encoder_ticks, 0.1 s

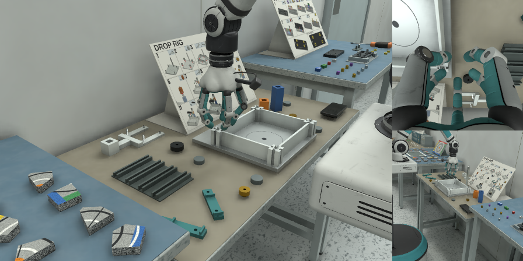R joints 7 21 120 0 40 -44, 505 -57 110, 0 0 -100, 80 61 0, 45, tips 0 -31 147, 29 -9 146, 18 24 147, -18 24 146, -29 -10 146. Torso joints 625. Base. Camera 36 642 471, 56 -71 -42, -79 -62 0
2131,2282,3412,2044,2499,1544,45,0,-31,147,29,-9,146,18,24,147,-18,24,146,-29,-10,146,625,0,0,2048

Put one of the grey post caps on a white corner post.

2086,2308,3391,2047,2492,1488,45,0,-31,146,29,-9,146,18,24,146,-18,25,146,-29,-9,146,626,0,0,2048
